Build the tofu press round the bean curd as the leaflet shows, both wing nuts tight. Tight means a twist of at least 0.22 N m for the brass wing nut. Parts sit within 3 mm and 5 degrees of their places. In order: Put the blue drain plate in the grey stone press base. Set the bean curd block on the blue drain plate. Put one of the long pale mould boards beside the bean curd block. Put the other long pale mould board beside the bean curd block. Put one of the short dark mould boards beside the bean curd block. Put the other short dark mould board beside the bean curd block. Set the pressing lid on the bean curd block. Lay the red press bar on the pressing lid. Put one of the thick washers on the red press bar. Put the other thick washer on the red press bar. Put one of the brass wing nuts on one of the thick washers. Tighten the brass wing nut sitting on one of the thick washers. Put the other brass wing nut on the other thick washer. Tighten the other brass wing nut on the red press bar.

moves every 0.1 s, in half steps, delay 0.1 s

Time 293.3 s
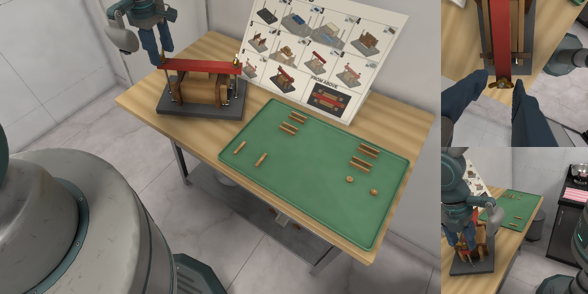C553 R449613413500600500469500405050e441472356

R508496499500466500500
R503498497500488500487
hold
hold
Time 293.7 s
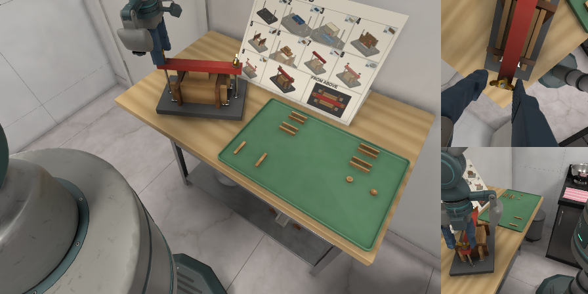C553 R450612413500600500485500401049e442472356

hold
R500498498
hold
R500498498500500500493
R500498498500500500504
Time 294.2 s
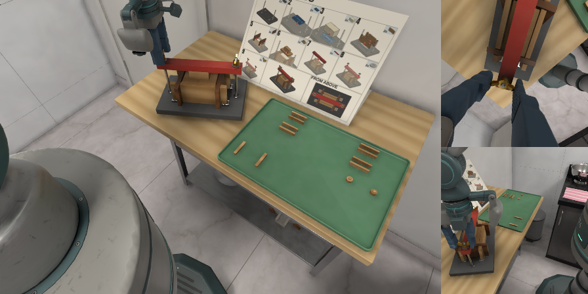C553 R450612413500600500484500401042e442472356

hold
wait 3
R498498498500516500500
R494498499500534500500
R492498502500552500500
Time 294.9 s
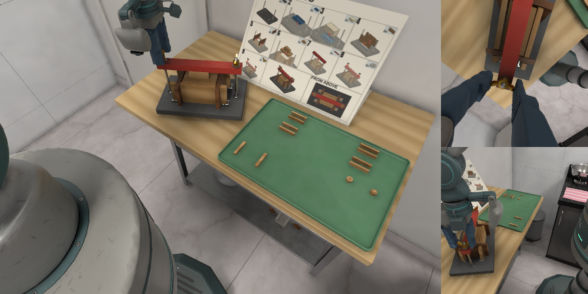C553 R450612413500600500472500404042e442472356

R488498503500562500500
R490498506501568502500
R491498508501568502500
R492498509503568500500
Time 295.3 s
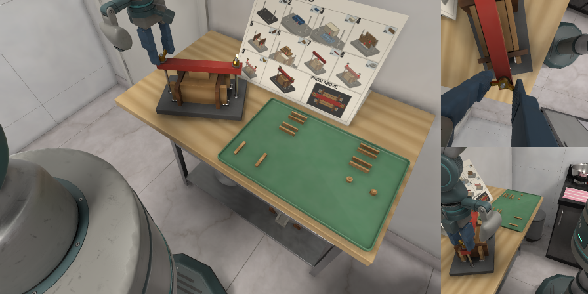C553 R447612415500600499430500429042e440473357

R493498510501568501500
R494498511502568501500
R497498512502568501500
R499496513502570501500
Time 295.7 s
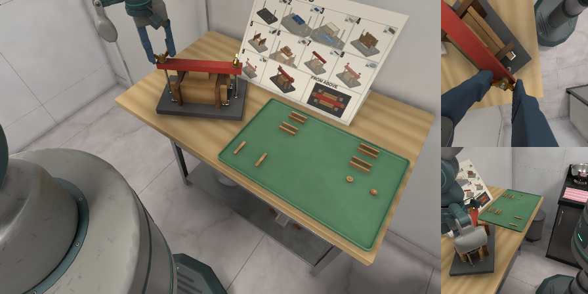C553 R446613417500600499404500472042e439474358

R501496513502570501500
R502496512502568500500
R504496512502568500500
R506498513502568500500
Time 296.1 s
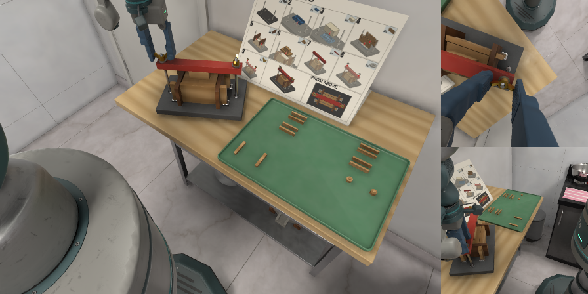C553 R446613420500600499403500524042e439475359

R509498512502568500500
R511498511502568499500
R512498509502570499500
R514498509502570499500
